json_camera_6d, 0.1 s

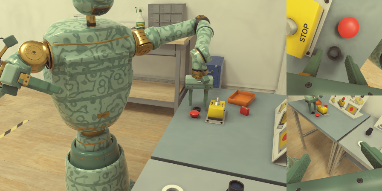R -248 -15 699, 85 32 41, 44 -2 -90, 110. L 236 33 1123, 2 93 36, -99 -4 15, 49. Base. Camera 1345, -2 -93 -38
{"right": {"position": [-0.248, -0.015, 0.699], "rotation": [0.280, -0.947, 0.156, 0.442, -0.017, -0.897], "gripper": 0.110}, "left": {"position": [0.236, 0.033, 1.123], "rotation": [-0.152, 0.356, -0.922, -0.988, -0.040, 0.147], "gripper": 0.049}, "base": [0.000, 0.000, 0.000]}

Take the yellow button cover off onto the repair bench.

{"right": {"position": [-0.248, -0.016, 0.699], "rotation": [0.280, -0.947, 0.157, 0.442, -0.018, -0.897], "gripper": 0.110}, "left": {"position": [0.244, 0.000, 1.105], "rotation": [-0.168, 0.269, -0.948, -0.986, -0.064, 0.156], "gripper": 0.055}, "base": [0.000, 0.000, 0.000]}
